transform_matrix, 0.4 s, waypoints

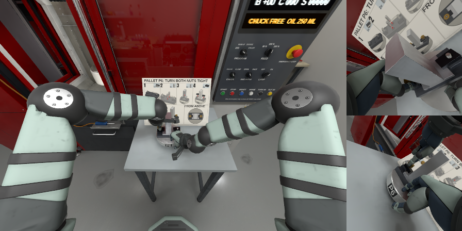R 477 0 951, 12 18 -98, 87 45 19, 22, tips 13 15 105, 12 63 105, 5 36 62, -9 34 55. L 551 79 997, -1 1 -100, -97 -24 1, 9, tips 16 -24 104, 13 -54 105, 5 -38 53, -8 -36 47. Base. Head 0 43. Camera 133 1 1480, 73 0 -69, 0 -100 0
right matrix: -0.474 0.872 0.121 0.477 0.875 0.450 0.177 0.000 0.100 0.190 -0.977 0.951; gripper: 0.022; thumb: 0.013 0.015 0.105; index: 0.012 0.063 0.105; middle: 0.005 0.036 0.062; ring: -0.009 0.034 0.055
left matrix: 0.245 -0.970 -0.014 0.551 -0.969 -0.245 0.014 0.079 -0.017 0.010 -1.000 0.997; gripper: 0.009; thumb: 0.016 -0.024 0.104; index: 0.013 -0.054 0.105; middle: 0.005 -0.038 0.053; ring: -0.008 -0.036 0.047
base: 0.000 0.000 0.000
head: 0.001 0.758

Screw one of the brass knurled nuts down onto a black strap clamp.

right matrix: -0.473 0.877 0.081 0.473 0.876 0.458 0.152 -0.004 0.096 0.143 -0.985 0.935; gripper: 0.019; index: 0.013 0.058 0.105
left matrix: 0.061 -0.998 -0.011 0.552 -0.998 -0.061 0.013 0.078 -0.013 0.011 -1.000 0.997; gripper: 0.000; thumb: 0.017 -0.058 0.087; index: 0.020 -0.021 0.086; ring: -0.008 -0.035 0.048
head: -0.001 0.757
